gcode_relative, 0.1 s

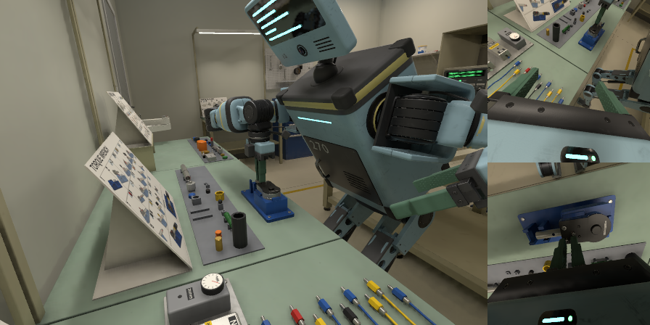R 342 -41 93, 0 -1 -100, -4 100 -1, 10. L 274 405 195, 34 -75 -58, -91 -41 0, 110. Base. Camera 631 651 368, -31 -91 -28, -94 34 -6

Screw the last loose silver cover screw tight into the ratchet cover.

T1 G91 G1 X0.9 Y-0.3 Z-0.4 A0.1 B0.0 C7.9 S9.9
